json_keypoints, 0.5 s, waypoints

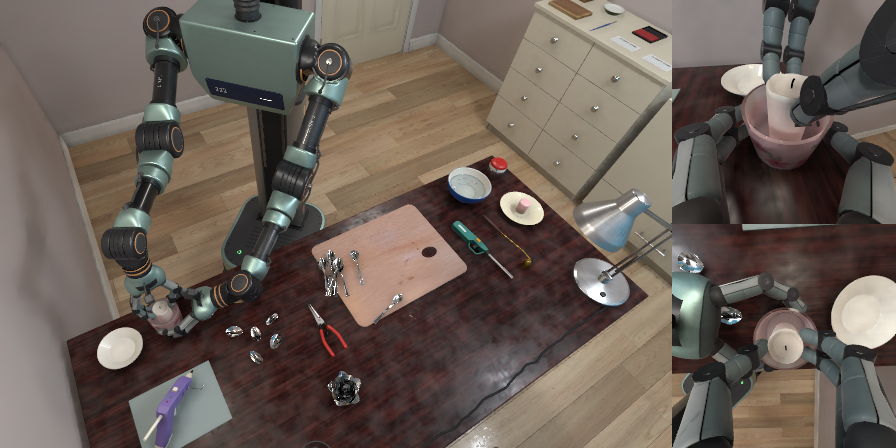R 692 -35 833, 14 15 -98, 71 -71 0, 32, tips 0 -24 144, 12 24 146, -12 25 146. L 696 -33 784, 44 -82 -36, -88 -47 1, 69, tips 0 46 146, 12 -41 146, -12 -41 146. Camera 1046 450 1830, -60 -10 -80, -25 97 7
{"right": {"points": [674.8, -53.3, 950.1, 673.4, -17.3, 832.8, 710.0, -53.7, 832.5], "thumb": [0.0, -24.1, 144.5], "index": [11.5, 24.5, 145.9], "middle": [-11.5, 24.9, 146.2]}, "left": {"points": [643.5, 66.2, 827.6, 656.3, -53.8, 784.7, 735.2, -11.7, 784.0], "thumb": [0.0, 45.6, 145.6], "index": [11.5, -41.0, 146.3], "middle": [-11.5, -40.9, 146.4]}}

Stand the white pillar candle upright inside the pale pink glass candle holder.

{"right": {"points": [674.9, -52.9, 941.2, 679.4, -21.7, 823.9, 705.8, -47.8, 823.8], "thumb": [0.0, -9.0, 139.5], "index": [11.5, 12.5, 142.4], "middle": [-11.5, 10.9, 141.7]}, "left": {"points": [643.6, 66.8, 825.6, 661.9, -50.0, 782.9, 728.5, -15.0, 781.8], "thumb": [0.0, 24.4, 142.7], "index": [11.5, -24.4, 144.5], "middle": [-11.5, -23.8, 144.4]}}
